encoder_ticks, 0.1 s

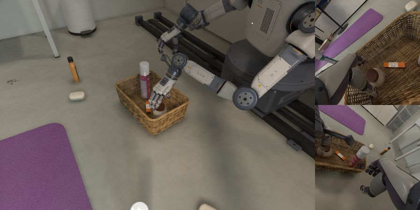R joints 34 42 -38 126 30 -94 50, 501 -187 242, 0 0 -100, 100 1 0, 44, tips 15 17 124, 21 76 125, 4 76 125, -13 77 122, -28 79 109. L joints 35 5 -46 84 -7 -92 67, 597 45 114, 0 0 -100, -91 -42 0, 96, tips 15 9 124, 21 -100 126, 4 -103 126, -13 -103 122, -28 -101 104. Torso joints 11. Base. Camera 772 833 817, -15 -73 -67, -98 21 0
2436,2526,1616,3483,2390,981,2612,44,15,17,124,21,76,125,4,76,125,-13,77,122,-28,79,109,2444,2100,1525,3008,1969,1002,2805,96,15,9,124,21,-100,126,4,-103,126,-13,-103,122,-28,-101,104,11,0,0,2048

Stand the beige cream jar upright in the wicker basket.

2436,2526,1615,3484,2390,981,2612,44,15,17,124,21,77,125,4,77,125,-13,77,122,-28,79,109,2453,2130,1549,3116,1995,910,2769,95,15,10,123,21,-101,125,4,-103,126,-13,-104,122,-28,-101,104,11,0,0,2048
